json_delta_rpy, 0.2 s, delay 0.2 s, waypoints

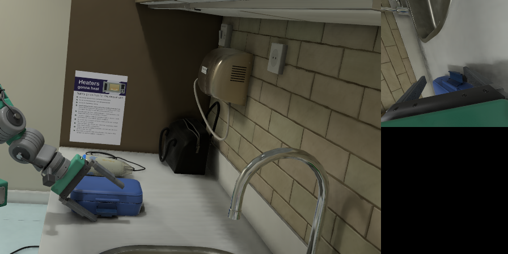R 528 241 62, 59 59 -54, -38 -39 -84, 110. Camera 1334 -703 575, -50 84 -22, 83 54 14

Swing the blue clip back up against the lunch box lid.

{"arm": {"position": {"x": 6.0, "y": 1.8, "z": 10.0}, "rotation": {"roll": -0.6, "pitch": 0.7, "yaw": 0.0}}}
